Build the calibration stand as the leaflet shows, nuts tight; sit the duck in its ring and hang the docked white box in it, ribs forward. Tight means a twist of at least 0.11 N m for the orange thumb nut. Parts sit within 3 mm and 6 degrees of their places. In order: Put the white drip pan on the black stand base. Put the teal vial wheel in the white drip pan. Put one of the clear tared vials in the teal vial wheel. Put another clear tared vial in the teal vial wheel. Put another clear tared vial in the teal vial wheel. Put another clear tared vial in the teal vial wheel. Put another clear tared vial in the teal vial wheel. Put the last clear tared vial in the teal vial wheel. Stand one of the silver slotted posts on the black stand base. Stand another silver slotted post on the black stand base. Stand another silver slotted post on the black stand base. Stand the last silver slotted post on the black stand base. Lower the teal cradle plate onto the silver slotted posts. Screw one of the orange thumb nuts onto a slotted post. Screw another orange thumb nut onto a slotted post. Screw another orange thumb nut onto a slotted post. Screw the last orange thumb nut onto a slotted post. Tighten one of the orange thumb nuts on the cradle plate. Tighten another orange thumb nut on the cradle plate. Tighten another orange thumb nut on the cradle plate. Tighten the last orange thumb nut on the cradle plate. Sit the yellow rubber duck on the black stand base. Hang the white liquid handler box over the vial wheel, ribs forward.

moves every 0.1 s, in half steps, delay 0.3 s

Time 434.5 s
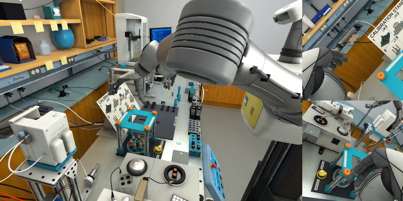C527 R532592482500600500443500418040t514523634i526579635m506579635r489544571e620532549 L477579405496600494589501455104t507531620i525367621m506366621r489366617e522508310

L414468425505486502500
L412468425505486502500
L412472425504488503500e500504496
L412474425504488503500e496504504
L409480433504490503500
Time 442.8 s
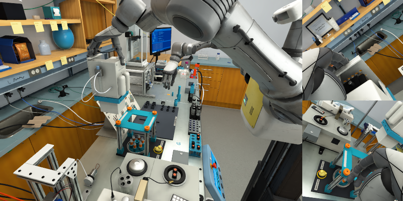C527 R532592482500600500443500418040t514523634i526579635m506579635r489544571e620532549 L457543423494600502597506476104t507521628i526384631m508385633r490384630e525493333

L561496537t492470506e506488530
L561500537t492470506e505490533
L555508535500502500500t492470506e503496532
L549518531t492470506e499500530
L538528523t492470506e494506528
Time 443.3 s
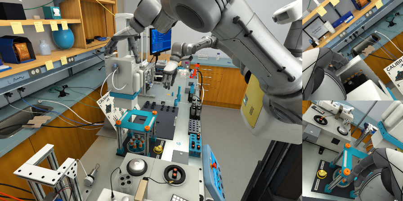C527 R532592482500600500443500418040t514523634i526579635m506579635r489544571e620532549 L472543434494600502597507475104t507521628i526384631m507385633r490384630e527489339

L528534515t492470506e491510522
L520540508t492470506e487516520
L512540505t492470506e487520518
L507538501t492470506e487520513
L505536497t492470506e487520509
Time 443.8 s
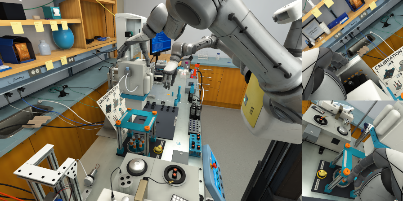C527 R532592482500600500443500418040t514523634i526579635m506579635r489544571e620532549 L482550442493600502596507474104t507521628i526384631m507385633r490384630e527488345

L505534497t492470506e487520509
L505534497t492470506e487520511
L505532497t492470506e487520511
L503528496t492470506e487520509
L503518496t492470506e490514507
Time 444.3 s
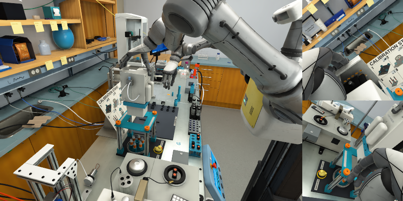C527 R532592482500600500443500418040t514523634i526579635m506579635r489544571e620532549 L484562443493600502596507474104t507521628i526384631m507385633r490384630e524493347

Lt492470506e496508504
Lt492470506
Lt492470506
Lt492470506
Lt492470506
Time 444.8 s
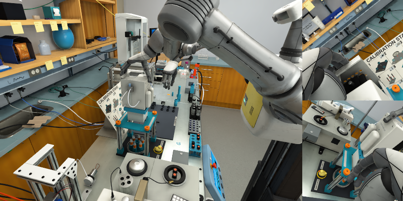C527 R532592482500600500443500418040t514523634i526579635m506579635r489544571e620532549 L484569444493600502596507474104t507521628i526384631m507385633r490384630e522496348

Lt492470506
L504492494t492470506
Lt493470506
Lt493470506
Lt493470506
Lt493470506
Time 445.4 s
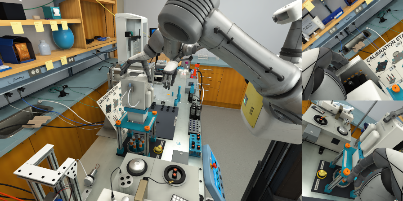C527 R532592482500600500443500418040t514523634i526579635m506579635r489544571e620532549 L484569444494600502596507474104t507521628i526384631m507385633r490384630e522496348

L503494496t493470506
L499498498498500501500t493470506
L497500499497500499500t493470506
Lt493470506
Lt493470506
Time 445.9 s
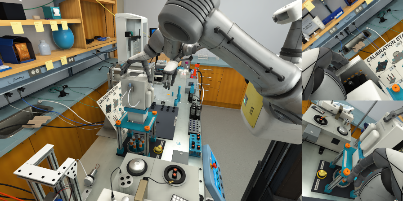C527 R532592482500600500443500418040t514523634i526579635m506579635r489544571e620532549 L484569443493600502596507474104t507521628i526384631m507385633r490384630e522496348

Lt493470506
Lt493470506
Lt493470506
L502496495t493470506
L500502496t493470506
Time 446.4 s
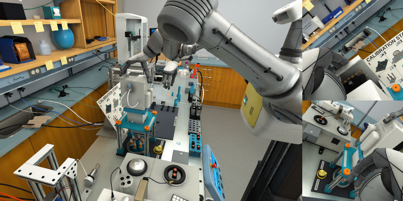C527 R532592482500600500443500418040t514523634i526579635m506579635r489544571e620532549 L483570444494600501596506474104t507521628i526384631m507385633r490384630e521497348

L500506496500498500500t493470506
L503504496t493470506
Lt493470506
Lt493470506
Lt493470506
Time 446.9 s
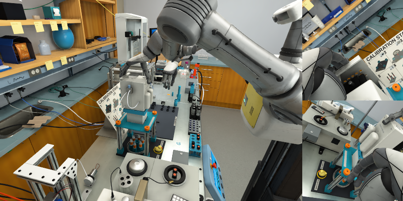C527 R532592482500600500443500418040t514523634i526579635m506579635r489544571e620532549 L483571444494600501596507474104t507521628i526384631m507385633r490384630e521498349

Lt493470506
L503496496t493470506
R503498496 L503508496t493470506
L504518496499502498500t493470506
L504526496t493470506e491516509
L503526496t493470506e491516509
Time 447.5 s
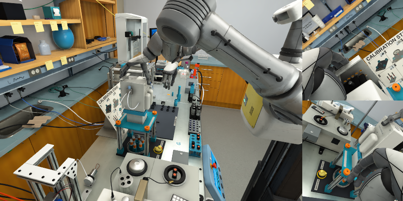C527 R532592482500600500443500418040t514523634i526579635m506579635r489544571e620532549 L483572444493600501596507475104t507521628i526384631m507385633r490384630e521498349

L503526496t493470506e491518509
L503526496t493470506e491520509
L503528496t493470506e489522510
L503524496t493470506e489522510
L503510496t493470506e495512507
